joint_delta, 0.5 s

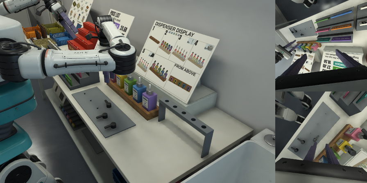R joints 86 42 -79 104 -91 99 -44, 454 -187 962, 0 0 -100, 97 26 0, 38. L joints 92 55 -74 91 -67 74 -164, 540 174 1090, 21 -60 -77, 41 77 -48, 128. Torso joints 365. Base. Camera -177 -895 1445, 66 55 -51, 64 -77 0

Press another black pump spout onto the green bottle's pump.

R447561485582461458718500 B500500500
